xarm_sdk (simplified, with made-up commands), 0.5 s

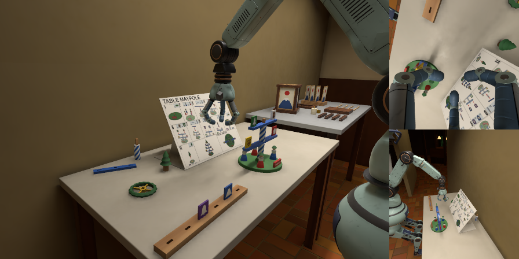R 464 -71 189, 1 -1 -100, 100 1 1, 42, tips 0 -29 133, 25 14 133, -25 15 133. Base. Camera -27 612 393, 65 -72 -26, -74 -68 2
arm.set_servo_cartesian([464.3, -71.2, 189.0, 179.5, 0.4, 90.5])
arm.set_gripper_position(251)
arm.move_thumb(0.0, -28.9, 132.7)
arm.move_index(24.9, 14.4, 132.8)
arm.move_middle(-25.1, 14.8, 132.5)
base.move(0.0, 0.0, 0.0)

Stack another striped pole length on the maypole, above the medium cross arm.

arm.set_servo_cartesian([468.1, -72.1, 186.9, 179.8, 0.3, 90.5])
arm.move_index(25.2, 14.7, 132.9)
arm.move_middle(-25.5, 15.1, 132.4)
base.move(109.8, -23.6, -0.1)
